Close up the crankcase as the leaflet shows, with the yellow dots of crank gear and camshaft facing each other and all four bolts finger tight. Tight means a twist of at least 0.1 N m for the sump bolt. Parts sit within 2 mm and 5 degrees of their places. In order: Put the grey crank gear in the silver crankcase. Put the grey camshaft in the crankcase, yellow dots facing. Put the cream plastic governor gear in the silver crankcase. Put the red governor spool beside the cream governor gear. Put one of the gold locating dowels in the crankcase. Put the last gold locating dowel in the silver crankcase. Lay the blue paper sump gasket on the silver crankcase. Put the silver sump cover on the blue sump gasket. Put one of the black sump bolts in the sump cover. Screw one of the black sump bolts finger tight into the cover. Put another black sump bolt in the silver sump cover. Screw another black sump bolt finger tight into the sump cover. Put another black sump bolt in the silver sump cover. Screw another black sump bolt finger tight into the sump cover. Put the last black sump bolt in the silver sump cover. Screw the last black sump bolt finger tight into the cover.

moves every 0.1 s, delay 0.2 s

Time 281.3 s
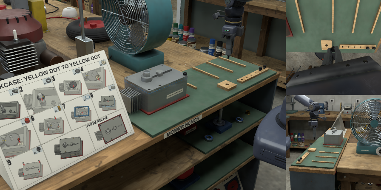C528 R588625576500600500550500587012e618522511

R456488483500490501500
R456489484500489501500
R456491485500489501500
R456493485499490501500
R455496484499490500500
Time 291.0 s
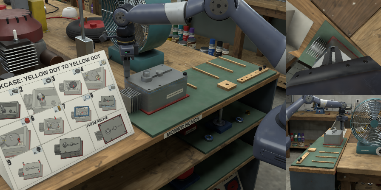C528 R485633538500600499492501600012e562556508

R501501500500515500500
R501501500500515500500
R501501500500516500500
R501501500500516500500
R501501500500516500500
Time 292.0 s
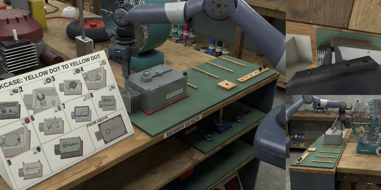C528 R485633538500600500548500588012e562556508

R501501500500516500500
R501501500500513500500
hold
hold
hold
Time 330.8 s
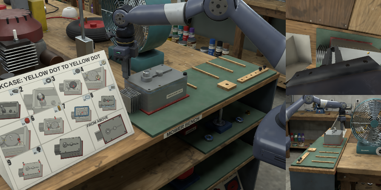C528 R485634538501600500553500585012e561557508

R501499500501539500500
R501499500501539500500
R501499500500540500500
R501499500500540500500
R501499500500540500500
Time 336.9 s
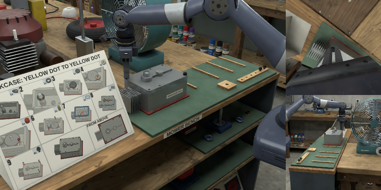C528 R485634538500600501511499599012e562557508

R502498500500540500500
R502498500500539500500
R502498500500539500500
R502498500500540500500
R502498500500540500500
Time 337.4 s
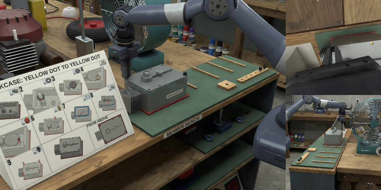C528 R485634538501600500576499565012e561557508

R501498500500540500500
R501498500500540499500
R501498500500540499500
R501498500500540500500
R501498500501540500500
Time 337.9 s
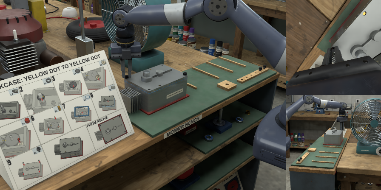C528 R485634538502600500600498496012e561558508

R501498500501539500500
R501498500500539500500
R501498500500539501500
R501498500501540500500
R501498500501540500500
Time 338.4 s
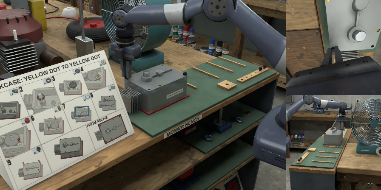C528 R485634538502600499570498429012e561557508

R501498500500539500500
R501498500500530501500
R501498500500516500500
hold
hold
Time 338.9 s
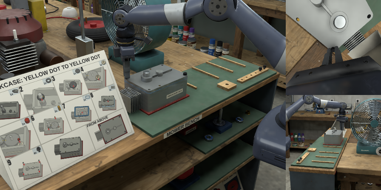C528 R485634538501600499514499401012e561557508

R501499500500500500514
R501499500500500500508
hold
hold
hold
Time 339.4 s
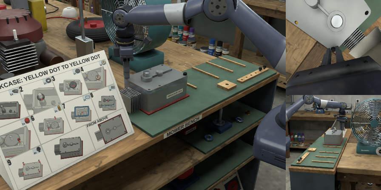C528 R485634538501600499512499401020e561557508

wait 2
R502499500500487500500
R502499500500463500500
R502499500500446501500
R501499500499440501500
R501499500499441500500
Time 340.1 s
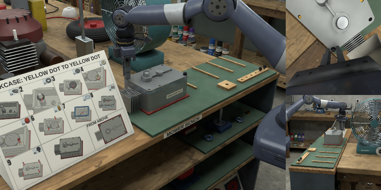C528 R485634538502600499547499412020e561557508

R501499500500441500500
R501499500500440500500
R501499501500440500500
R501499501499441500500
R502499500499440501500
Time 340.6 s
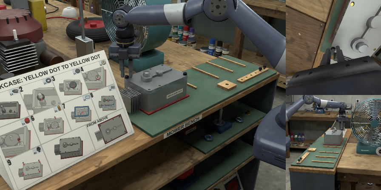C528 R485634538502600501600498504020e561557508

R502499500500441501500
R501499500500441500500
R501499500500441500500
R501499500500441500500
R502498500500454500500
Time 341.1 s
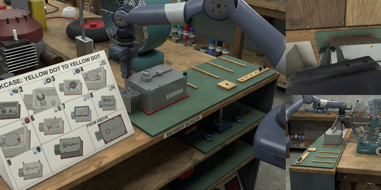C528 R485634538500600501540499592020e562556507

R501499500500478500500
R501499500500494500500
hold
hold
hold
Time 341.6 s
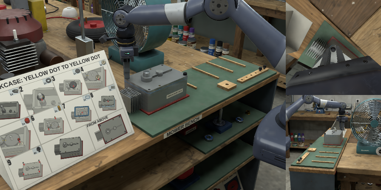C528 R485634538500600501487499599020e562556507

R501499501500500500495
hold
hold
R502499500500500500495
hold
R502499500500501501496
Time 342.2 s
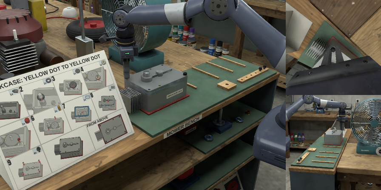C528 R485634538500600501487499599013e562556507

hold
R502499500500500500500
hold
R501499500
hold
hold
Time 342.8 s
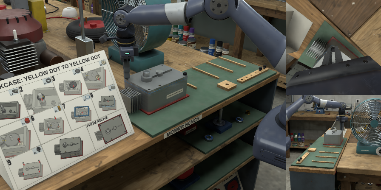C528 R485634538500600501487499599012e562556507

R501499501500509500500
R501499501500525500500
R501499501500536500500
R502499500500539500500
R502499500500540500505
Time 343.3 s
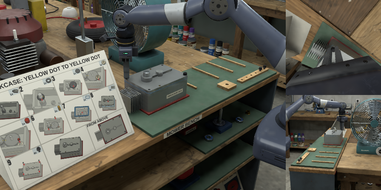C528 R485634538500600500511500599014e561557508

R502499500501540500500
R501499500501540500500
R501499500500540500500
R502499500500539500505
R502499500500540500500
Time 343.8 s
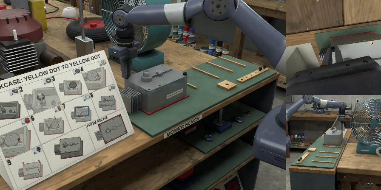C528 R485634538501600501576499565013e561557508

R501499500500541500500
R501499501500540500505
R502500501501539500500
R502500500501539500500
R502499499500540500500
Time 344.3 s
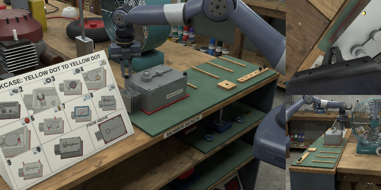C528 R485634539502600500600498496014e561557508

R501499500500540500505
R502499500500540500500
R501499500500540500500
R501499500500540500505
R501499500500540500500
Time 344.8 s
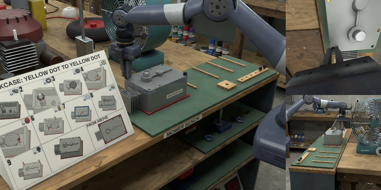C528 R485634538501600500571499429014e561557508

R501499500500540500500
R501499500500530500500
R501499500500514500505
hold
hold
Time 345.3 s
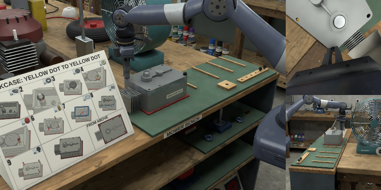C528 R485634538501600498514498401013e561557508

hold
hold
R502499500500500500515
R502499500500500500508
hold
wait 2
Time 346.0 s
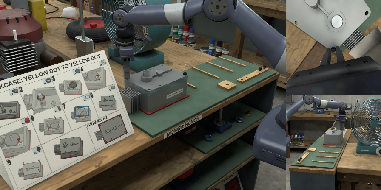C528 R485634538501600498513498401020e561557508

hold
R501499500500500500495
hold
R501499500500500500495
hold
R501499500500500500496
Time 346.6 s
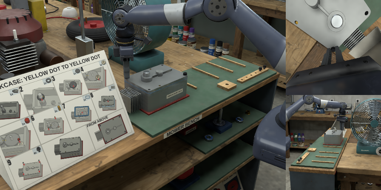C528 R485634538502600498513498401013e561557508

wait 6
R501499500500500500515
R501499500500500500509
hold
hold
hold
hold
hold
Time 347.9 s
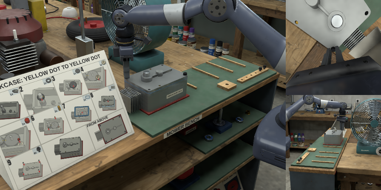C528 R485634538502600498513498401021e561558508

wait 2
R502499500500487500500
R502499500500463501500
R501499500499446501500
R501499500499441501500
R501499501499441501500
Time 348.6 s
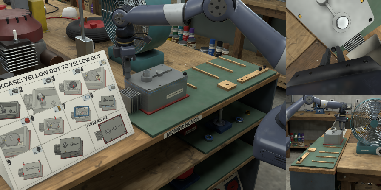C528 R485634538502600499547498412021e561557508

R502499500499440501500
R501499500500440501500
R501499500500441501500
R501499500499440501500
R501499500499441501500
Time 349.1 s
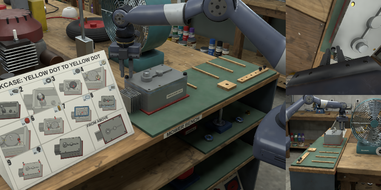C528 R485634538501600500600499505021e561557508

R501499501500440501500
R501499500500441501500
R501499500499441500500
R501499500499440500500
R502499500500453501500
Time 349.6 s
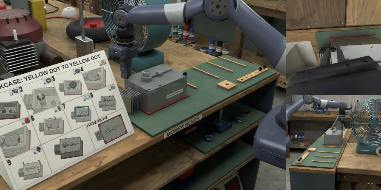C528 R485634538500600499540500592021e561557508

R502499500500477501500
hold
hold
hold
hold
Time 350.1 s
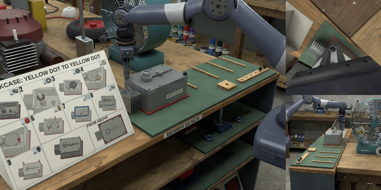C528 R485634538500600499487501599021e562557508

R501499500500500500495
hold
R501499500500500500495
hold
R502499500500500500496
hold
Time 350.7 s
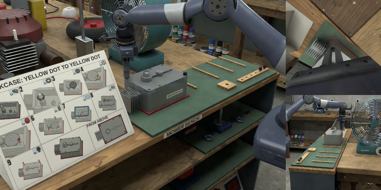C528 R485634538500600499487501599012e561557508

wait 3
R501499500
hold
hold
R501499500500504500500
R501499500500510500500
R501499500500514500500
R502499500500514500500
R502499500500510500500
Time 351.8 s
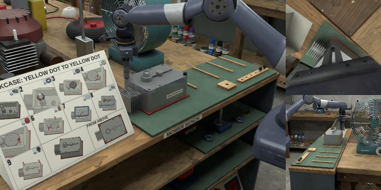C528 R485634538501600499496501600013e561557508

R501499500500506500500
R501499500500505500500
R501499500500506500500
R501499500500510500500
R502499500500514500500
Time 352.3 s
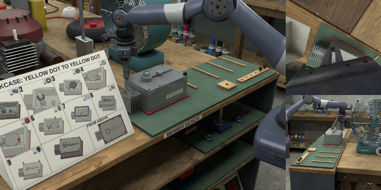C528 R485634538501600499511501599013e561557508

R502499500500516500500
R501499500500516500505
R501499500500515500500
R501499500500515500500
R502499500500515500500
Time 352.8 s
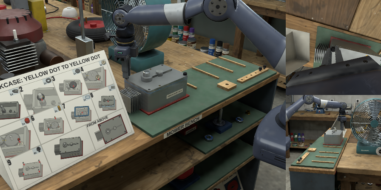C528 R485634538501600499537501593014e561557508

R501499500500515500500
R501500500500516500500
R501500500501516500500
R502500500501515500500
R502499500500515500500
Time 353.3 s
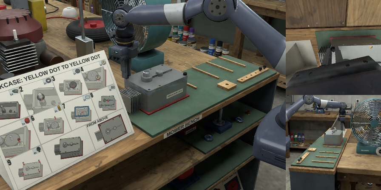C528 R485634538501600499562500578013e561557508

R501499500500515500505
R501499500500511500500
R501499500500505500500
hold
hold
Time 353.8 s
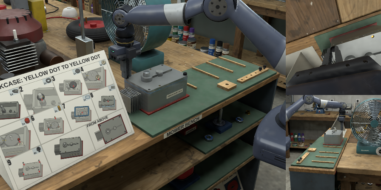C528 R485634538501600500579499561012e561557508

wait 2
R501499500500509500500
R501499500500524500500
R502499500500534500500
R502499500500531500500
R501499500500521500505
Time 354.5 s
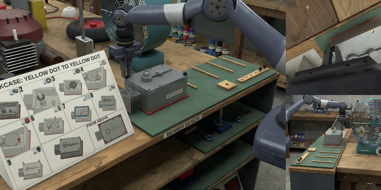C528 R485634538501600499591499541014e561557508

R501499501500515500500
R501499500500513500500
R501499500501514500500
R501499500501522500500
R501499500500531500500
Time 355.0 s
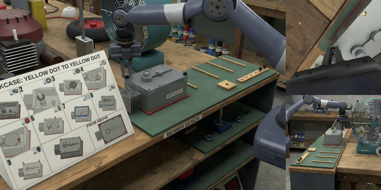C528 R485634539501600499600499506014e561557508

R502500500500536500500
R502500500500537500500
R501499500500537499505
R502499500500537499500
R502499500501537500505
